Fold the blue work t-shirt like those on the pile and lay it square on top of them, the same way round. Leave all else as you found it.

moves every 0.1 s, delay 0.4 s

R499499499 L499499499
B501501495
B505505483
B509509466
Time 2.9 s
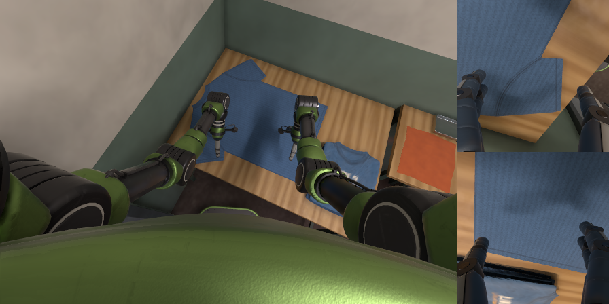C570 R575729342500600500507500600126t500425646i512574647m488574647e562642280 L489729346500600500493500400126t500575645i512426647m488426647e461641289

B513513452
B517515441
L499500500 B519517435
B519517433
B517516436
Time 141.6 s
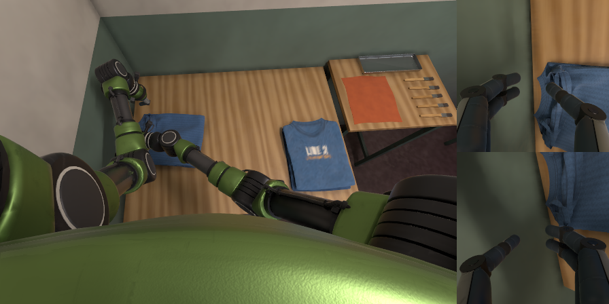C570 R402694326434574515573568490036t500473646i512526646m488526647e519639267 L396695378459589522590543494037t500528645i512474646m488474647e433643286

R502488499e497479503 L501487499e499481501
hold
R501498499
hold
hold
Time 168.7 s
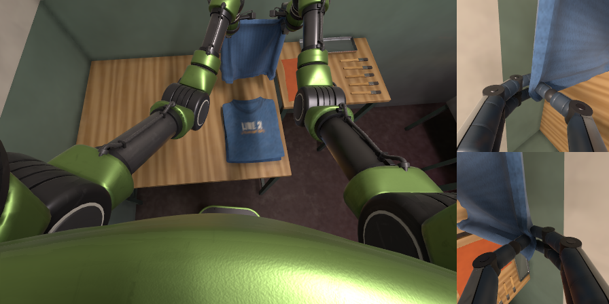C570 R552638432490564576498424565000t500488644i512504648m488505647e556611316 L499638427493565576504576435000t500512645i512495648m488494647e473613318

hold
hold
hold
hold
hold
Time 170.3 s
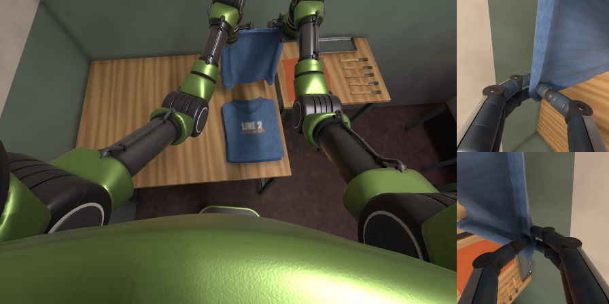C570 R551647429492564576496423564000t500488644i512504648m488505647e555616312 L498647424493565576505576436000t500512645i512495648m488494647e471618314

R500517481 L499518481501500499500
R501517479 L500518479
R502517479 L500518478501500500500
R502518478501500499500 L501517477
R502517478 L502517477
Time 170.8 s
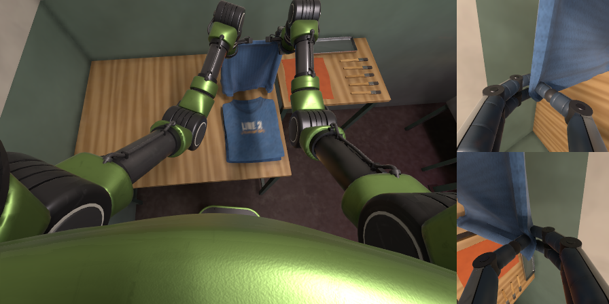C570 R552656422493563577495423563000t500488644i512504648m488505647e555624305 L498656418493564577505577437000t500512645i512495648m488494647e469626307

R502517477 L502517476501500500500
R502517477 L502517476
R502518478501500500500 L501517476501500500500
R502518478 L501517477
R502518478 L501517477
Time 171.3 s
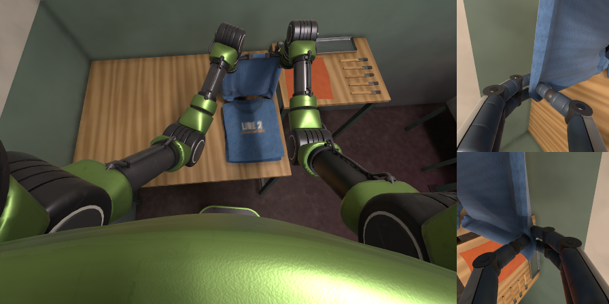C570 R552664413494563578494422563000t500489644i512504648m488505647e555633296 L499664408493563577505578437000t500512645i512495648m488494647e468634298

R502517478 L502517478
R502517478 L501516478501500500500
R501516478501500500500 L501516479
R501516478 L501515479
R501515478 L501515480
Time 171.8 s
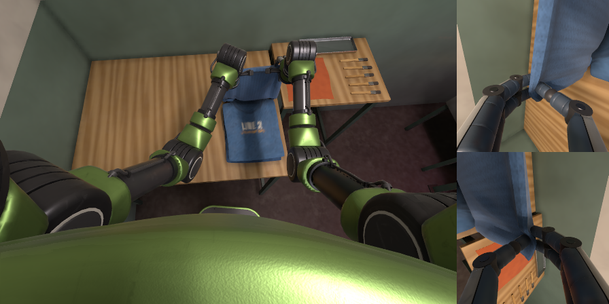C570 R553673404494562578494422562000t500489644i512504648m488505647e556640286 L500673398493562578505578438000t500512645i512495648m488494647e466640289

R502514480 L500514480
R502514481 L500513482
R501513483 L500513482501500500500
R501512483501500500500 L501513483
R501510484 L501512484
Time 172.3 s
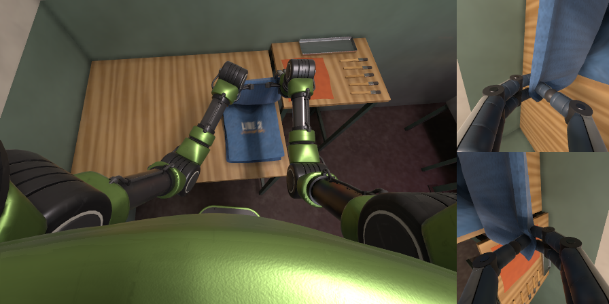C570 R554680394493562579494421561000t500489644i512504648m488505647e556644276 L501680389493562578505579439000t500512645i512495648m488494647e463644281

R501509485 L500510486
R501509487 L500509487
R501507489 L500507489
R501505492 L500505492
hold
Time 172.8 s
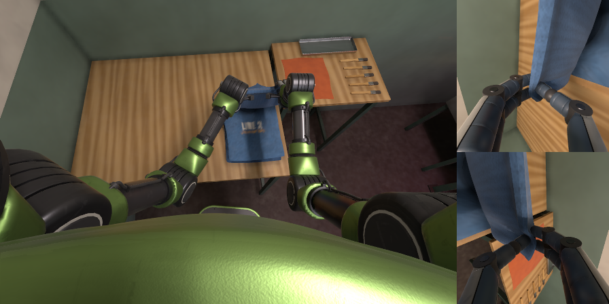C570 R555686387493561579494421561000t500489644i512504648m488505647e556647268 L501686382493561579505579439000t500512645i512495648m488494647e461646275

hold
hold
hold
hold
hold
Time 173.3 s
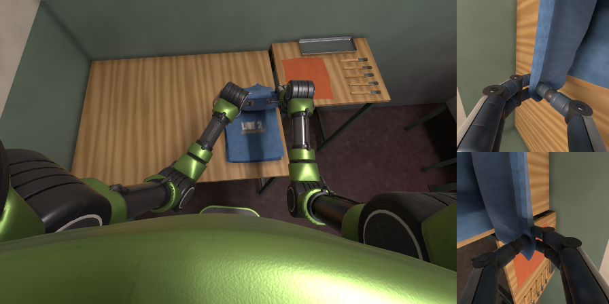C570 R555688385493561579494421561000t500489644i512504648m488505647e556648265 L502688380493561579505579439000t500512645i512495648m488494647e460647272

R500501496 L499502495
R500504493 L500504491
R500506489 L500506488
R501507488 L500507488501500500500
R501508487 L499508487
R501509486501500500500 L500508486
R501510485 L500510485
R501510484 L501511484
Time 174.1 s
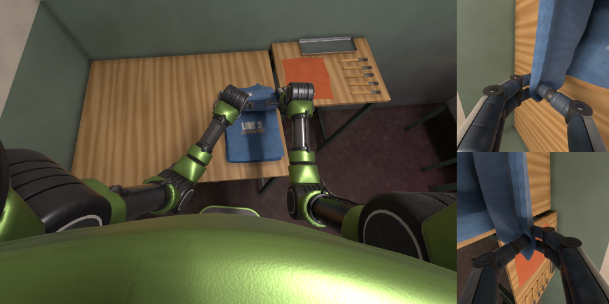C570 R555690382493561579494421561000t500489644i512504648m488505647e556649262 L502690377493561579505579439000t500512645i512495648m488494647e459648270

R501511484 L501511483
R501512483 L501512482
R501513482 L502513482501500500500
R501512481501499500500 L502513482
R502513480 L501513481
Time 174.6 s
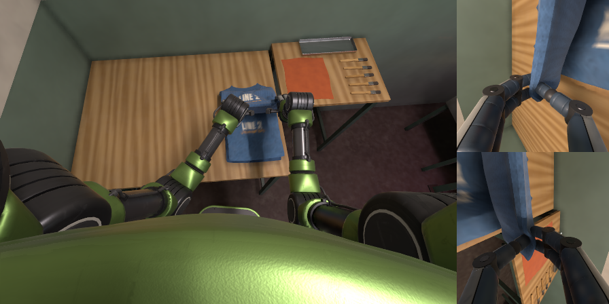C570 R556695376493560579495420560000t500489644i512504648m488505647e556650255 L502695371493560579505580440000t500511645i512495648m488494647e457649265

R502513480501500500500 L501513481
R502515479 L501514480
R502515479 L501514480501500499500
R502515479 L501515479
R502514479 L501515479
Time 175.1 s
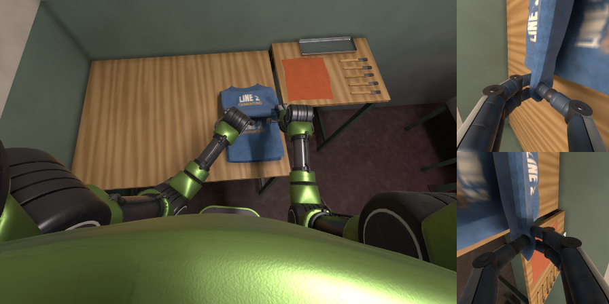C570 R557701368493560580494420560000t500489644i512504648m488505647e556651247 L503701363493560580505580440000t500511645i512494648m488494647e454650259

R502514479501500500500 L502515479
R501515479 L502515479
R501515480 L501514480501500500500
R502515481 L500514480
R502515480 L500514480
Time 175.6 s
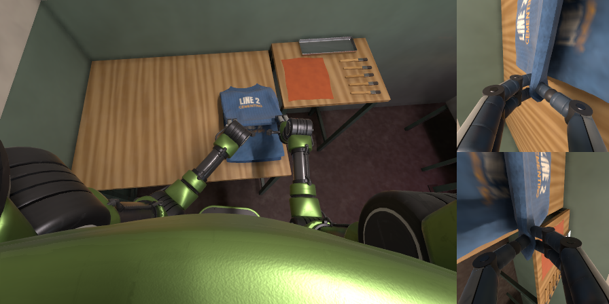C570 R558708359493560580495420559000t500489644i512504648m488505647e555651238 L504708354493559580505581441000t500511645i512494648m488494647e451651254

R501514480501500499500 L501514480
R501514480 L500514480
R502513481 L501513481
R502513481 L501512482
R502511482 L501512482
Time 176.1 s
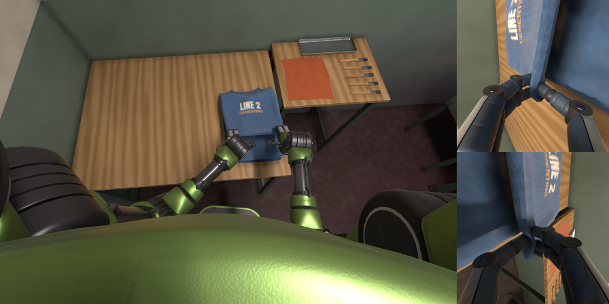C570 R558715351493559581495419559000t500489644i512504648m488505647e555651230 L505714346493558581505581442000t500511645i512494648m488494647e448651251

R502510483 L500512482501500500500
R502509484501500500500 L501511483
R502509484 L501510484
R501509484 L501509484
R501508486 L500509485
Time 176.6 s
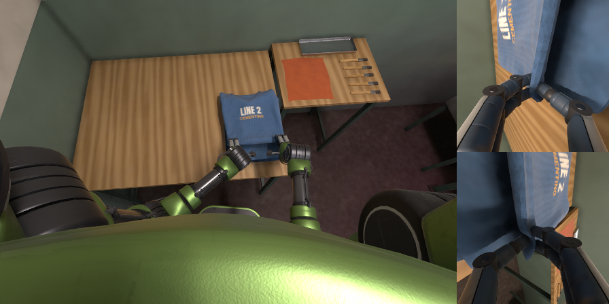C570 R559721342493558581494419558000t500489644i512504648m488505647e554650224 L505721338493558581505581442000t500511645i512494648m488494647e445651248

R500508487 L500508486
R501507488 L500507487
R501506489 L501505488
R501503492
L500501496
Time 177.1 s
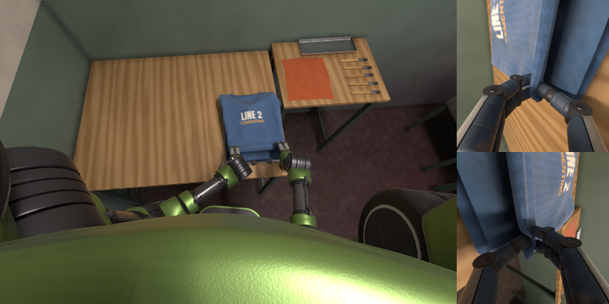C570 R560725336493558581494418557000t500489644i512504648m488505647e553649220 L506725331492557581505582443000t500511645i512494648m488494647e443651247

hold
hold
hold
hold
hold
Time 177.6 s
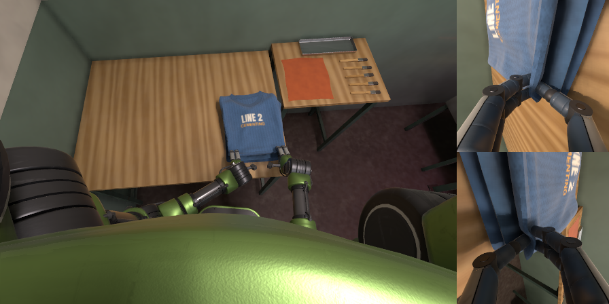C570 R560727333493557582494418557000t500489644i512505648m488505647e553649218 L507727328492557582505582443000t500511645i512494648m488494647e443651247

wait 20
R500500497 L500500497
R501501495 L500501494
R501501492 L500501492
R501501491 L500500491
R501501490 L500500490
R501501491 L500500490
R501500491 L500501491
R500500492500500500500 L500501493
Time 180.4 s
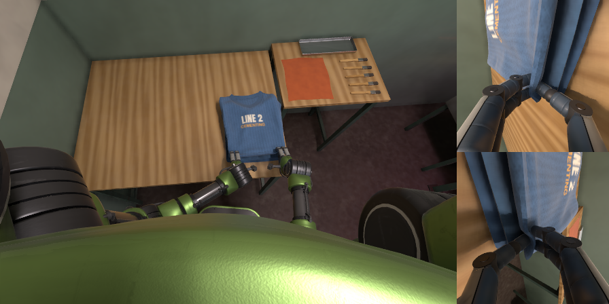C570 R560727331493558581494418557000t500488644i512505648m488505647e552648216 L507727326493557582505582443000t500512645i512494648m488494647e442651246

R500500494
hold
hold
hold
hold
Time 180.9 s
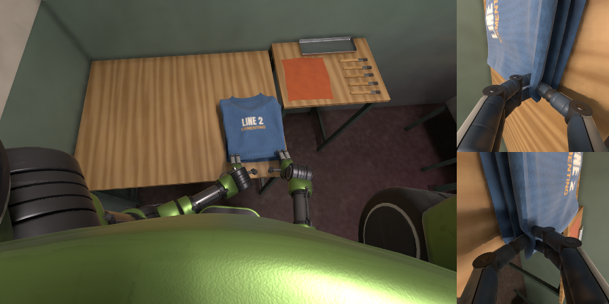C570 R561728328493557582495418557000t500488644i512505648m488505647e551647214 L507728323492557582505582443000t500512645i512494648m488494647e441651246

R500498499t500524487 L500499499t500475486i500523487
R500497499t500516491i500485491m500488492 L500497499t500483491i500514492m500513493
R500496499t500500498i500504497m500505498 L499496498t500499498i500497497m500496498
R501497499t500489501i500516499m500516500 L499496498t500511501i500485499m500484500
R501497498t500486502i500518499m500517500 L499497497t500514501i500483499m500483499
R500497497t500486502i500517500m500515501 L500498497t500514501i500484500m500485500
R500499495t500494501i500508500m500506500 L500499494t500506500i500493500m500493500
